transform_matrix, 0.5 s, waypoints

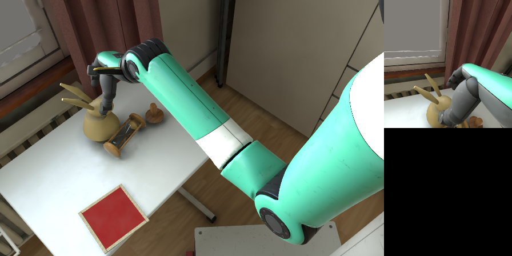R 481 -408 830, 41 10 -91, 24 -97 0, 75, tips 22 10 153, 30 104 154, 6 106 155. Camera 277 177 1525, -3 -56 -83, -100 5 0
matrix: 0.879 0.243 0.410 0.481 0.219 -0.970 0.105 -0.408 0.423 -0.002 -0.906 0.830; gripper: 0.075; thumb: 0.022 0.010 0.153; index: 0.030 0.104 0.154; middle: 0.006 0.106 0.155

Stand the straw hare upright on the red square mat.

matrix: 0.878 0.243 0.412 0.491 0.220 -0.970 0.103 -0.406 0.424 0.000 -0.906 0.791; gripper: 0.058; thumb: 0.022 0.017 0.153; index: 0.030 0.094 0.154; middle: 0.006 0.096 0.155
